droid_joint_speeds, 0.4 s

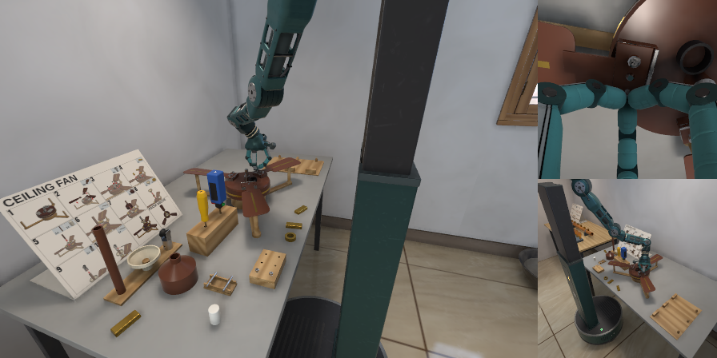R joints 40 26 47 -40 -83 -72, 350 -318 845, 0 0 -100, 76 65 0, 5, tips 0 -11 137, 9 5 137, -10 6 137. Torso joints 842. Base. Camera -65 596 1249, 34 -85 -41, -93 -36 -3

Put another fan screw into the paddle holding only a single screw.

[0.00, 0.02, -0.06, 0.00, 0.03, 0.02, 1.00, 0.000, 0.000, 0.000, 0.000, 0.000, 0.000, 0.000, 0.000, 0.000, 0.000, 0.000, 0.000, 0.000]
